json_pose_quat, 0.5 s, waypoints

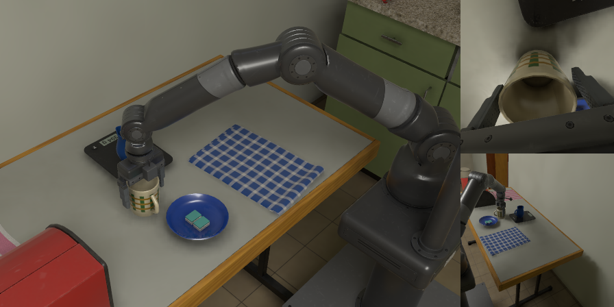R 541 523 52, -1 -1 -100, 0 -100 1, 102. Camera -289 1134 1077, 50 -57 -66, -72 -69 5
{"arm": {"position": [0.541, 0.523, 0.052], "rotation": [0.003, 1.000, 0.002, -0.003], "gripper": 0.102}}

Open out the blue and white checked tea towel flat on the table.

{"arm": {"position": [0.540, 0.523, 0.063], "gripper": 0.110}}
